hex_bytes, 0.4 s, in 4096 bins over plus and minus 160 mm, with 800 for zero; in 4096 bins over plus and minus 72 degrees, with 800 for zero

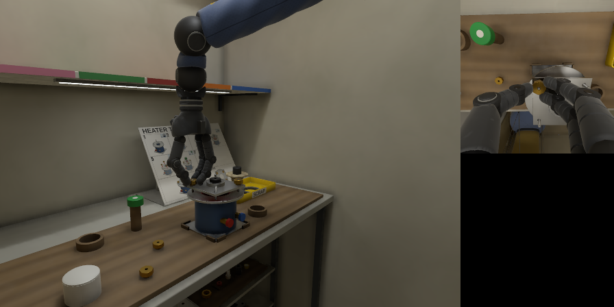R -101 189 710, 0 100 -1, 72 1 69, 14, tips 0 -19 176, 15 20 178, -15 15 177. Base. Camera 344, 0 17 99, 100 -1 0

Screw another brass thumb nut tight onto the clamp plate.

80A7FA7F8809804C2DFFF8008597C08007B97D98007C57E0800800800
